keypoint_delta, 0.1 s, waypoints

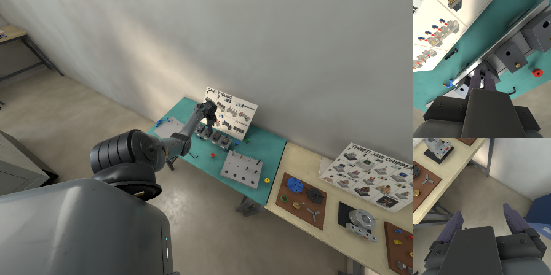R 431 695 -267, 62 79 4, 20 -11 -97, 94. L 24 819 648, 0 100 0, 10 0 -99, 12. Base. Head 76 56. Camera 1800, 0 83 56, 100 0 0

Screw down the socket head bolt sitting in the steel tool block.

R500501500 L501500499485499515513499486 B500500500 E496500
